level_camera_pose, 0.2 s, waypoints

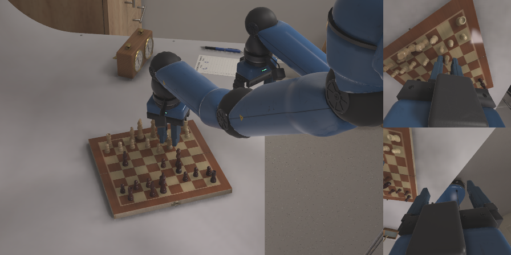R 177 931 1330, 0 100 0, 77 0 64, 94. L -35 1010 1273, 3 100 8, 94 0 -34, 23. Camera 1808, 1 61 79, 100 -2 0
R544733582500600500577500564094 L491753568503600508594500466023

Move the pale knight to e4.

hold
